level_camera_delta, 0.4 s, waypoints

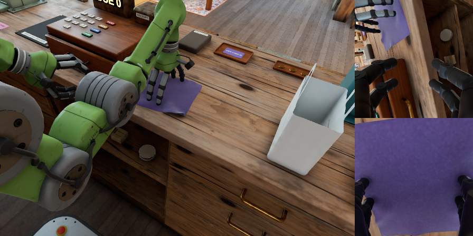R -3 500 637, 0 100 0, -51 0 -86, 126, tips 18 -76 145, 18 76 146, -18 76 145, -18 -76 146. L -262 438 562, 59 67 45, -53 74 -41, 51, tips 19 34 146, 18 -33 146, -18 -34 146, -18 34 147. Camera 1414, 5 71 70, 100 -7 0

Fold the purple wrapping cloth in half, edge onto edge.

R499510498500495500494t500505502i500497501m500498501r500504502 L500500500500500500501t500500500m500500500r500500500
